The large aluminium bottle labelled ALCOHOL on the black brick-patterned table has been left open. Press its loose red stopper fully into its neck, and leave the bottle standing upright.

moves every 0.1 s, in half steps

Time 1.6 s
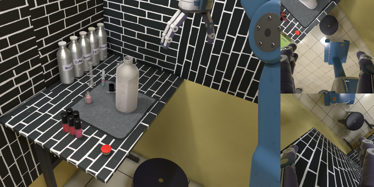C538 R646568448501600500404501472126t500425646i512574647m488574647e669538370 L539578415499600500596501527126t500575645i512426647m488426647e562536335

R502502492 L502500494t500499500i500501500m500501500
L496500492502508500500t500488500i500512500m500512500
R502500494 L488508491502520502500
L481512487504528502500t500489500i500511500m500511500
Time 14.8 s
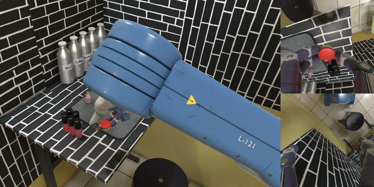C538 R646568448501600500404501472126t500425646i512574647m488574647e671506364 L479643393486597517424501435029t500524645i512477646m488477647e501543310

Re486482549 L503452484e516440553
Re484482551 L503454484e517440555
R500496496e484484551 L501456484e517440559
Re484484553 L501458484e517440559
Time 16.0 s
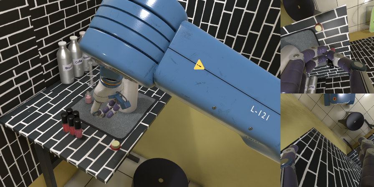C538 R646568448501600500404501472126t500425646i512574647m488574647e671494365 L479633393486597517424501435000t500507642i512492644m488492644e501531310

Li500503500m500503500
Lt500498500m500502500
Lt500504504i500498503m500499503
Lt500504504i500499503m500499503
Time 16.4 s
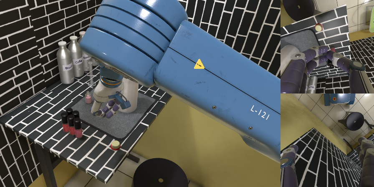C538 R646568448501600500404501472126t500425646i512574647m488574647e671494365 L479633393486597517424501435000t500508643i512492645m488493645e501531310

Lt500502503i500500502m500500502
Li500500501m500500501
L505510488498494496500t500515500i500485500m500484500
L510534492494486492500t500524500i500476500m500477500
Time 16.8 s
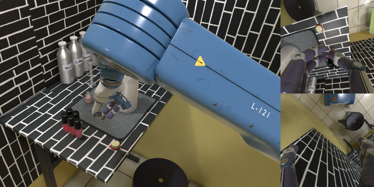C538 R646568448501600500404501472126t500425646i512574647m488574647e671494365 L479634393487598517425501434003t500511645i512490647m488491647e501531311

L512552495492480490500m500477500
L514556501492478490500i500486500
L514554501494478490500t500505500
L514552499494480490500
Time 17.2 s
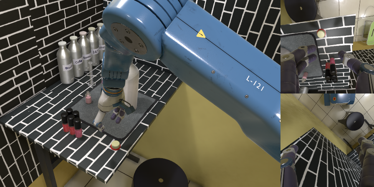C538 R646568448501600500404501472126t500425646i512574647m488574647e671494365 L482647396492599509437502422047t500533645i512469647m488469647e505531327

R502496494 L512550497494480490500
L512548497494480492500
L512544497496482492500
L510542500496482492500
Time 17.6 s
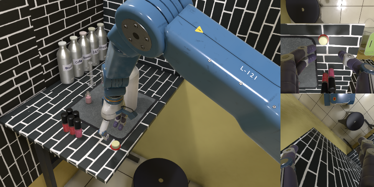C538 R646568448501600500404501472126t500425646i512574647m488574647e671494365 L484657397497600504447502415047t500533645i512468647m488468647e508536339

L508536500496484494500
L508536498494484494500
L508530498496486494500
L508528498496488494500
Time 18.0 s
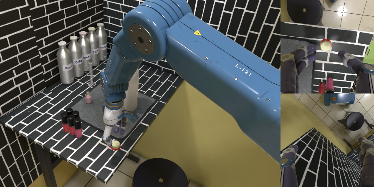C538 R646568448501600500404501472126t500425646i512574647m488574647e671494365 L486666399502600500458501409047t500533645i512468647m488468647e511542348

L504522496498490496500
L502518496498490496500
L502510494
hold
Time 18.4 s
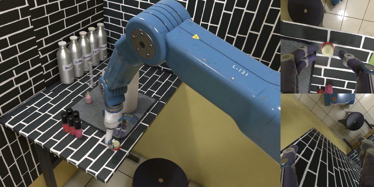C538 R646568448501600500404501472126t500425646i512574647m488574647e671494365 L487670400505600499462501407047t500533645i512468647m488468647e512546351

hold
hold
hold
L498496492
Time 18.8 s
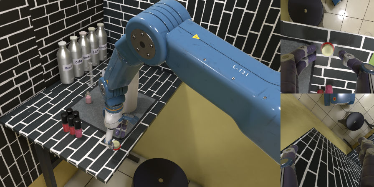C538 R646568448501600500404501472126t500425646i512574647m488574647e671494365 L487670399505600499462501407047t500533645i512468647m488468647e512546351

hold
L498496492
hold
hold
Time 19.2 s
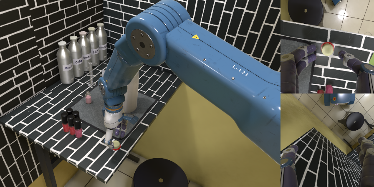C538 R646568448501600500404501472126t500425646i512574647m488574647e671494365 L487670400505600499462501407047t500533645i512468647m488468647e512547351

L498498492
L498506492
L496516492
L496520490
